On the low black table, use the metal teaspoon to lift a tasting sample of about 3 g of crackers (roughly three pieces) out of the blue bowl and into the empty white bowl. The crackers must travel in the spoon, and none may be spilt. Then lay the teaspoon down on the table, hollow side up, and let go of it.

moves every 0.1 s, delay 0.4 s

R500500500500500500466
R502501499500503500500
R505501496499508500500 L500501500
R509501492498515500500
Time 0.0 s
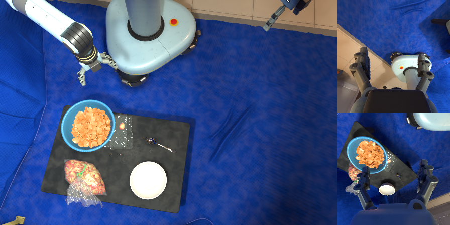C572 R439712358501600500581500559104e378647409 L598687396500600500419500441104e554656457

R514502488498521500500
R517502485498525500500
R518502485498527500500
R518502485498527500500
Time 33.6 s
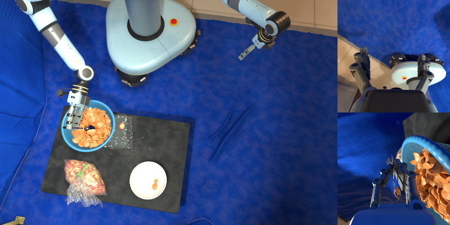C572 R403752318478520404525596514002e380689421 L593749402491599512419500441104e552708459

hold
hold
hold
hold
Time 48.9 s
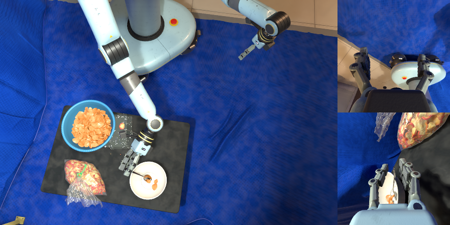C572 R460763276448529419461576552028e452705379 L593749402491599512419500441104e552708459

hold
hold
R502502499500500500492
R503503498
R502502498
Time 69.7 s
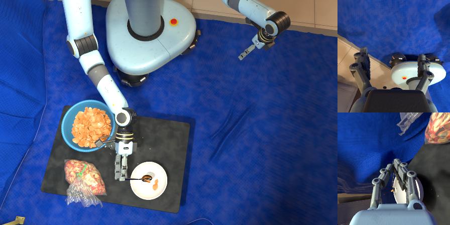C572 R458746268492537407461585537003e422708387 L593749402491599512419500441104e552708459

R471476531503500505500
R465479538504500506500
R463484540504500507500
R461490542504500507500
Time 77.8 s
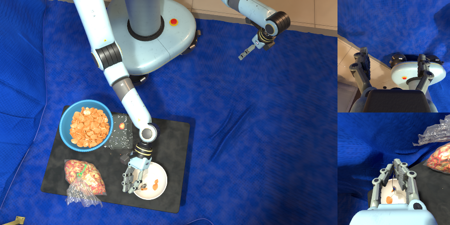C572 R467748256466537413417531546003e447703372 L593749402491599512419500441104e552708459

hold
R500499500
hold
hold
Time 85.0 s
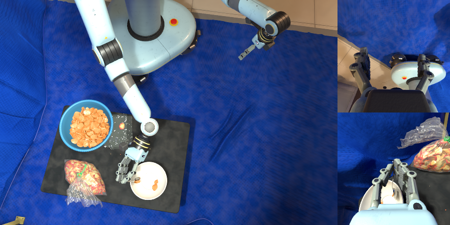C572 R459750266454525415423536553003e447706378 L593749402491599512419500441104e552708459

hold
hold
hold
hold
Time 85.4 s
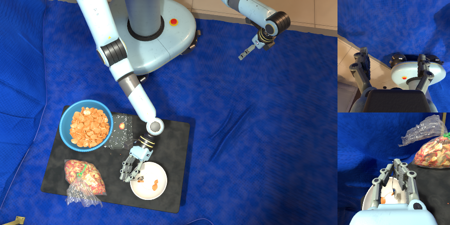C572 R462750267452525416424536554003e451705377 L593749402491599512419500441104e552708459

R509499498501495505500
R518497496502490510500
R522496495502487513500
R522496495501487513500
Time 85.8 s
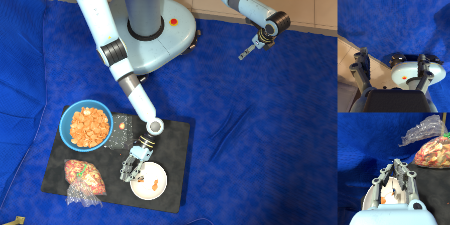C572 R462750267452525416424536554003e451705377 L593749402491599512419500441104e552708459

R521497496500487512500
R521498498500488511500
R520499499500489511500
R520498499500489511500
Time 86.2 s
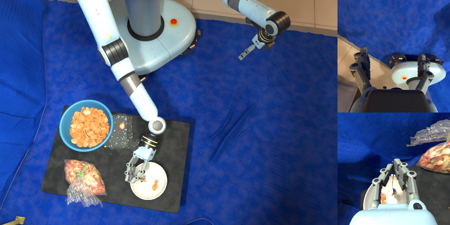C572 R468749266459521411414525545003e452705378 L593749402491599512419500441104e552708459

R519498499500490510500
R518499500499491510500
R517500501499491509500
R518500501498491509500
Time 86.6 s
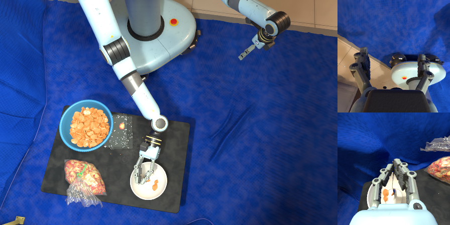C572 R477748264472516405405510530003e454705379 L593749402491599512419500441104e552708459

R521501502498489511500
R524501504497488512500
R523501505497489511500
R521502504498491509500
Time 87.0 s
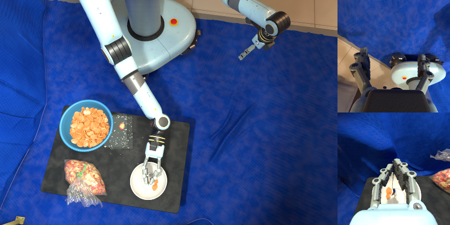C572 R485748264483512402401495516003e455705379 L593749402491599512419500441104e552708459

R516501503499494506500
R512501502499496504500
R509500502
R507500501
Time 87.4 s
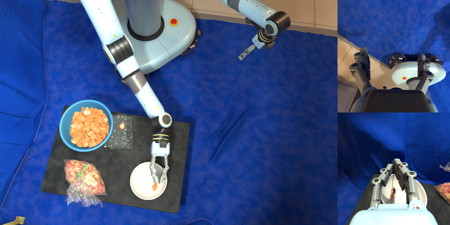C572 R494748266497506400402479501003e457705379 L593749402491599512419500441104e552708459

R505499501500500499500
R504499500
R503498500500500498500
R503497500500500498500
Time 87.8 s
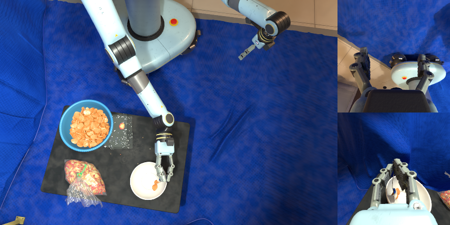C572 R500748266503505400404473495003e459704379 L593749402491599512419500441104e552708459

R501498501500500497500
R500497501500500497500
R500496500501500496500
R499495500501500496500
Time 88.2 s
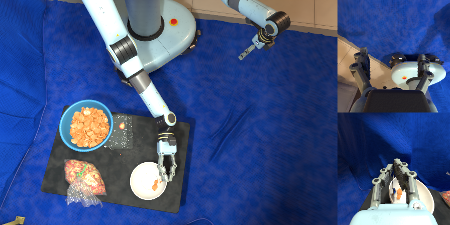C572 R502748266503505400403474496003e460704379 L593749402491599512419500441104e552708459

R498496500500500496500
R497496500500500495500
R496495500500500494500
R496494500500500494500
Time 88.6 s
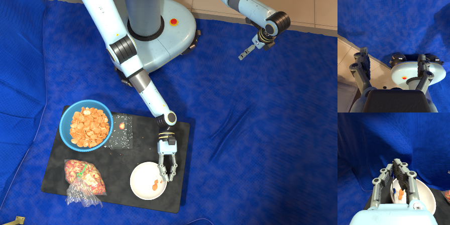C572 R502746267504505400402479495003e459704380 L593749402491599512419500441104e552708459

R496496500500500495500
R496497499501500496500
R496497499501500496500
R495497500
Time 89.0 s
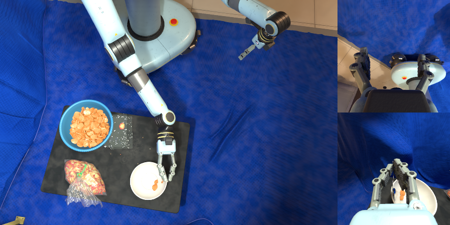C572 R501744267504506400401486495003e457705381 L593749402491599512419500441104e552708459

R493499500
R491500499500500499500
R490500499500500497500
R489501499500500496500
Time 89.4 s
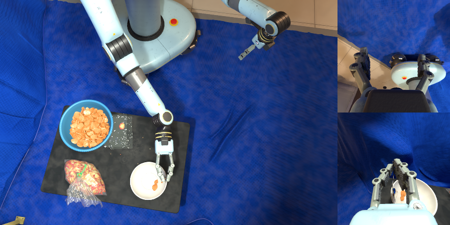C572 R499743266504506400400493495003e455706382 L593749402491599512419500441104e552708459

R488502499500501496500
R488503499500501495500
R492502499
hold
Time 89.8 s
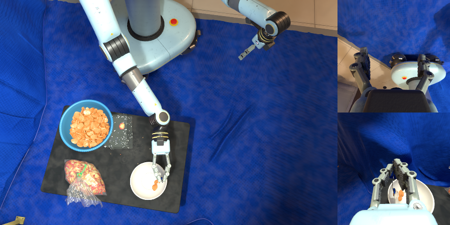C572 R496742266505506400400495495003e452707383 L593749402491599512419500441104e552708459

R500500500
hold
hold
hold
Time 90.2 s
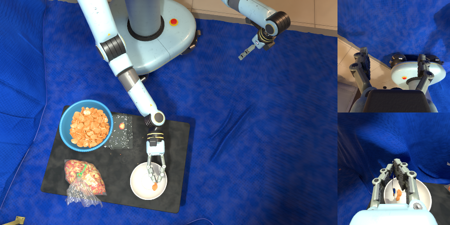C572 R491743265504506400400501496003e449708383 L593749402491599512419500441104e552708459

hold
R501500501
hold
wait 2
R490501496502501494500
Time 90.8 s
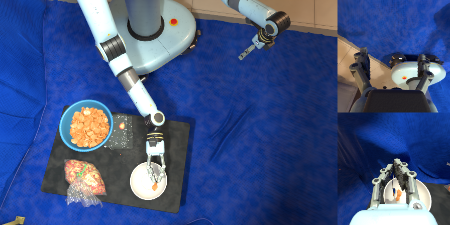C572 R491743265504506400400501496003e449708383 L593749402491599512419500441104e552708459

R481502493503502488500
R476502491504503485500
R476503492504503485500
R477504492504503486500
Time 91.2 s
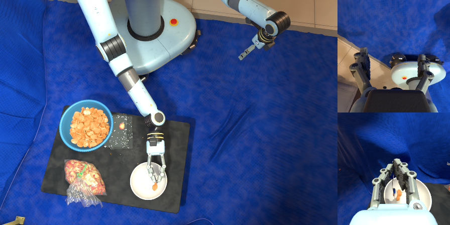C572 R491743266504507400400502496003e449708383 L593749402491599512419500441104e552708459

R477505493503504486500
R477505493503504486500
R477506493504503486500
R478507493504503486500
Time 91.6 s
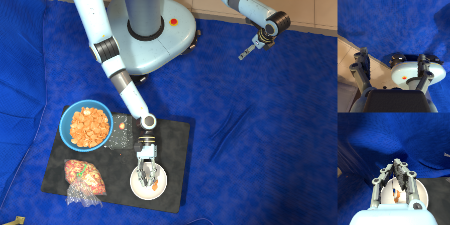C572 R481744262502512401403524501003e443708382 L593749402491599512419500441104e552708459

R479508494503504485500
R478510495503505485500
R480510495503504487500
R487507497502502492500
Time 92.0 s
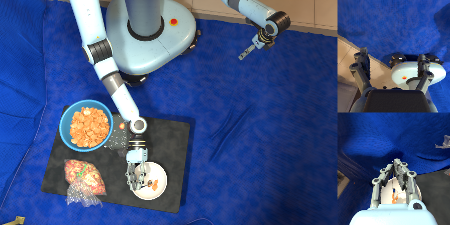C572 R472746259501516401410543507003e437707380 L593749402491599512419500441104e552708459

hold
hold
hold
hold
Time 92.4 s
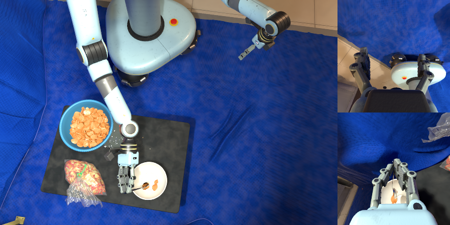C572 R463750256499521402421560513003e433706378 L593749402491599512419500441104e552708459

hold
hold
R500499500 L500502500
Re497504501 L500506501e500504500
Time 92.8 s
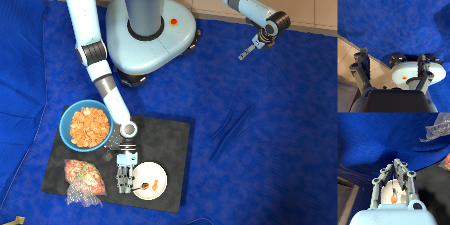C572 R463751256499521402422560514003e432706378 L593749402491599512419500441104e552708459

R500499500e495510502 L499511501e500510500
Re492515503 L499515501e500515500
Re491518502 L499519501500500500500e500519500
Re490520502 L498524503501500501500e500521501
Re490520501 L497528505502500502500e500522501
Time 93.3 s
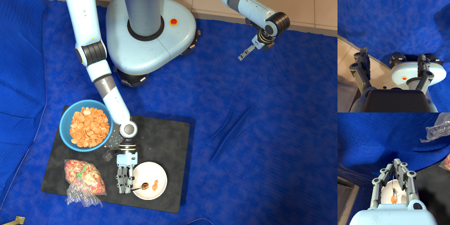C572 R463750257499521402421560514003e432706378 L593751403491599512419500441104e552708459

Re491519500 L496528506503500502500e499521501
R501499499e492516500 L496526505e499519502
R501501500e494513499 L497521504502500501500e499515502
R500501500e496509500 L498514504501500501500e500510501
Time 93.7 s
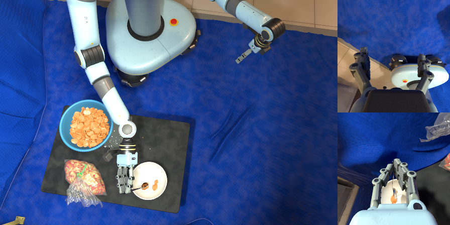C572 R463751257499521402421560514003e428713379 L592760403490599513419500441104e552716460

Re498504500 L499507502e500505501
hold
hold
hold
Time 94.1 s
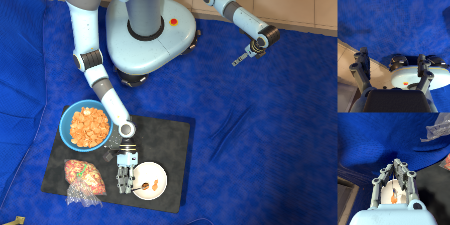C572 R463751256499521402422560514003e424720379 L591770405488598516419500441104e551724460

R501499496503495505500
R502498492506490510500
R502497491506489510500
R501499494505491508500
R501499495504493507500
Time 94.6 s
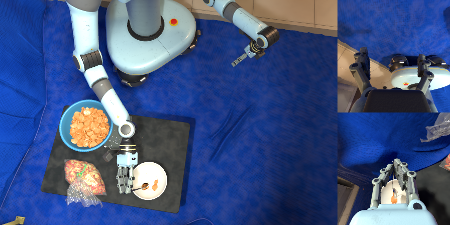C572 R463751256499521402422560514003e424721379 L591770406488598516419500441104e551725460

R502499495503493507500
R503499495503493507500
R502500496503493507500
R502500497503493507500
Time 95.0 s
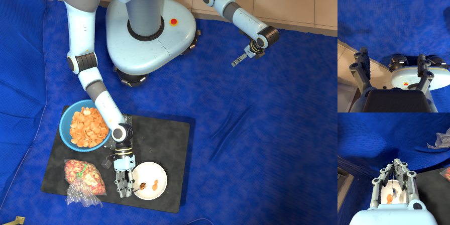C572 R464750253509529405413549507003e419719375 L591770406488598516419500441104e551725461

R502500497503493506500
R499501497502497504500
R495502497500502502500
R494502498500505502500
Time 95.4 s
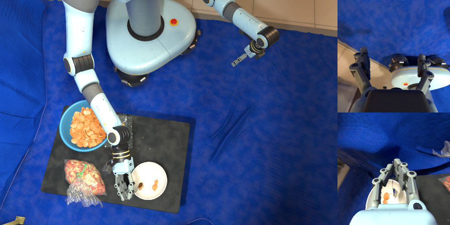C572 R465749251515534407408539500003e417717372 L591770406488598516419500441104e551725460

R495501500500506502500
R495500504499510503500
R495500508499515504500
R495499509499518505500
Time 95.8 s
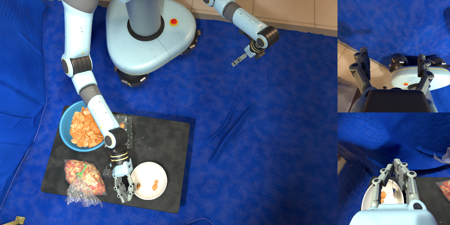C572 R464750250516538409406533497003e416716370 L591770406488598516419500441104e551725460

R496498510499519505500
R496499510499519505500
R497499510499519505500
R497499510500519505500
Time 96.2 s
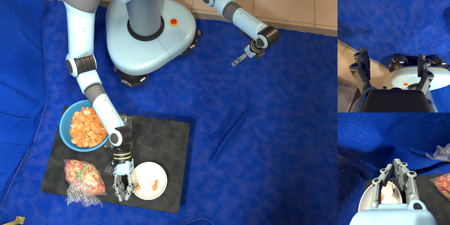C572 R462750251502538408405529510003e421718372 L591770406488598516419500441104e551725461

R498499511500519505500
R500498511500519505500
R501499511500519505500
R501499510500519504500
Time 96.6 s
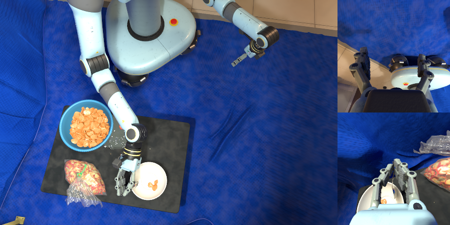C572 R460749255475536410409523535003e433721374 L591770406488598516419500441104e551725460

R501499510500519504500
R502498510500520504500
R503499510501520504500
R503499510501519504500
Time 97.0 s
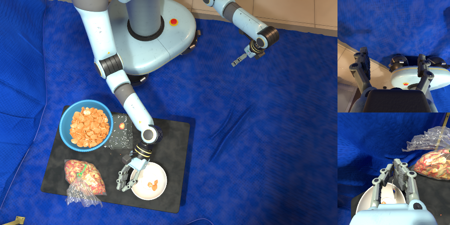C572 R460749260449534421421517558003e447721372 L591770406488598516419500441104e551725460

R503499509501518503500
R505498506501513502500
R507497503500507501500
R508497502500504500500
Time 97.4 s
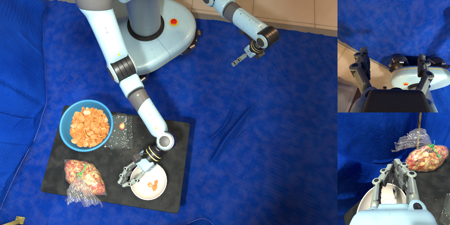C572 R460748264427530438439513578003e460715364 L591770406488598516419500441104e551725460

R509497502
R508497504495498496500
R506499506489493492500
R503500506487491491500
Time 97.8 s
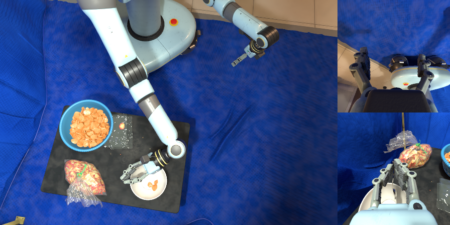C572 R463747266416527453454510588003e470706356 L591771406488598516419500441104e551725461

R503500505488491491500
R501500503492495494500
R500500502
R500500500
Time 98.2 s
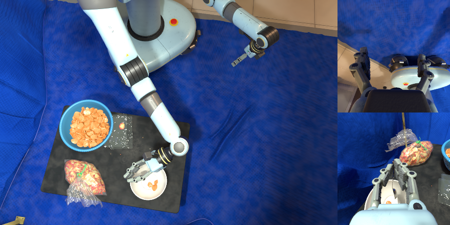C572 R466746268419529449453519586003e469710360 L591771406488598516419500441104e551725460

hold
R500499500
R500491502500500499500
R499484505500500497500
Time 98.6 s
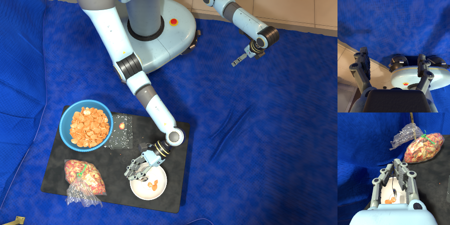C572 R466746269426530440449533579003e464716368 L591770406488598516419500441104e551725460

R500482513499501489500
R502486522499503482500
R505496528499503478500
R506507530500504476500
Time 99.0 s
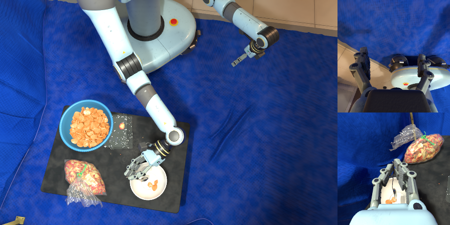C572 R467744270426530440449534579003e464716368 L591771406488598516419500441104e551725460

R506517531500504475500
R507522531500504474500
R508528531499504474500
R508532531500504474500
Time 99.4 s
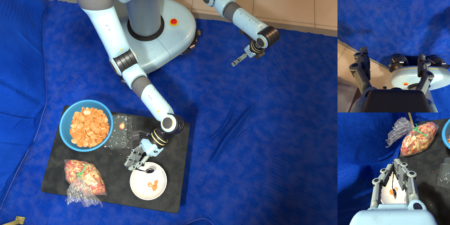C572 R468740279435549441462547580003e459720375 L591771406487598516419500441104e551725460

R508538531500504474500
R508543530500504475500
R507549527500503478500
R506549522500502482500
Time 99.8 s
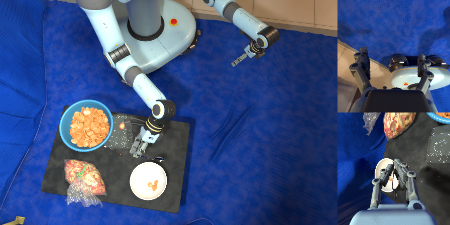C572 R471749292455569444487557581003e452725385 L591771406487598516419500441104e551725460

R503540514500501489500
R502528506500501494500
R500519502
R500513501
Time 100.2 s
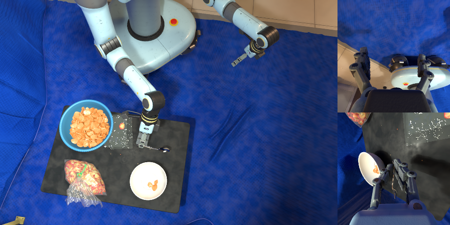C572 R474767304477580445510558581003e441727397 L591770406487598516419500441104e551725460

R500509501
R500507501
hold
R500501500
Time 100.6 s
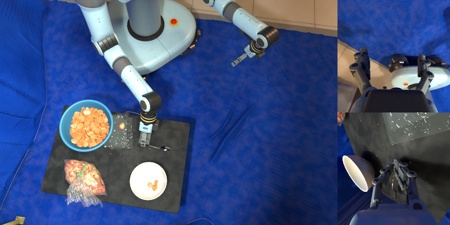C572 R475778306482582445515558580003e438728401 L591770406488598516419500441104e551725460

hold
hold
R500500500500500500514
R500500500500500500507
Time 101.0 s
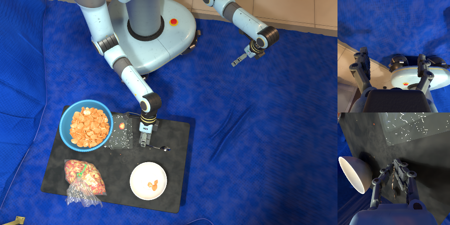C572 R475780306483582445515557580003e438728401 L591771406488598516419500441104e551725461

hold
hold
R500501501500500500508
R500499502
R501496503500500500515
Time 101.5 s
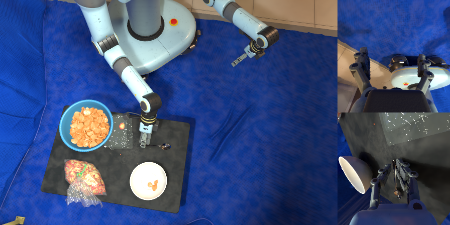C572 R475780306483582445515558580018e438728401 L591770406488598516419500441104e551725461

R502495505
R503490507501500500511
R503481510
R504470514500500500520
